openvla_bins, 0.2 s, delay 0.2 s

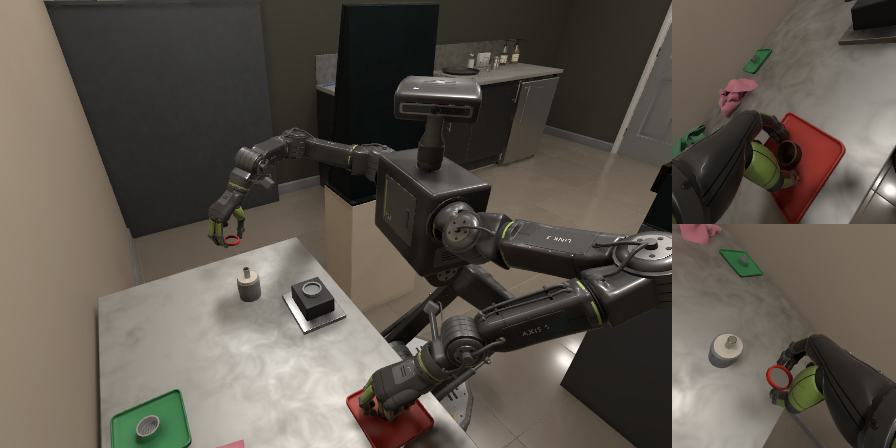R -294 42 1026, 1 85 53, -68 40 -62, 35, tips 15 22 124, 24 71 125, 6 72 125, -10 41 64, -21 40 58. L 105 354 713, 0 84 54, 100 -4 6, 51, tips 15 -14 125, 24 -80 125, 6 -81 125, -10 -41 59, -22 -40 53. Base. Camera 1523, -1 -85 -53

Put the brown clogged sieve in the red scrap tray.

128 128 128 128 128 128 87 128 128 128 128 128 128 128 128 128 128 128 128 128 128 128 128 126 126 128 128 128 144 128 128 128 128 128 128 128 128 128 128 128 129 128 128 129 128 128 128
